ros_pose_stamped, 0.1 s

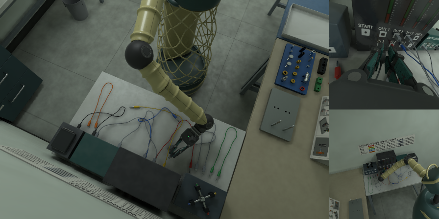R 885 -466 88, 38 -86 -34, -92 -40 0, 15. Base. Camera 983 -580 1175, -30 13 -95, 34 94 2
pose: {position: {x: 0.8852, y: -0.4659, z: 0.0884}, orientation: {x: 0.685, y: -0.448, z: 0.481, w: 0.314}}
gripper: {position: 0.0150}
base: {forward: 0.0000, left: 0.0000, turn_left: 0.000}

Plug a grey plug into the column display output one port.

pose: {position: {x: 0.8855, y: -0.4773, z: 0.0957}, orientation: {x: 0.710, y: -0.407, z: 0.498, w: 0.286}}
gripper: {position: 0.0078}
base: {forward: -0.0001, left: 0.0000, turn_left: 0.000}
